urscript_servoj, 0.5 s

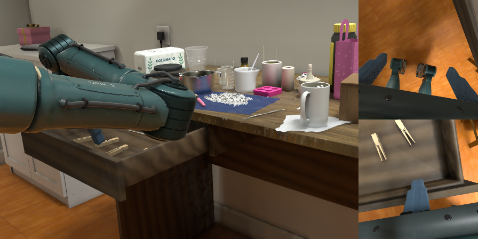R joints 63 49 -58 107 57 -107 91, 489 -282 90, 22 -22 -95, -70 -71 0, 0. L joints 97 11 -67 74 90 -115 65, 488 32 266, 0 0 -100, 0 -100 0, 110. Torso joints 179. Camera -378 -490 384, 96 3 -29, 1 -100 -6
servoj([1.0928, 0.8535, -1.0061, 1.8750, 0.9932, -1.8620, 1.5838]) # right
rq_move(255) # right
servoj([1.6888, 0.1894, -1.1692, 1.2998, 1.5732, -2.0097, 1.1368]) # left
rq_move(0) # left
set_torso([0.179])

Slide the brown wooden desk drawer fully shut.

servoj([1.2381, 0.8440, -1.2638, 2.1054, 0.9257, -1.9144, 1.8682]) # right
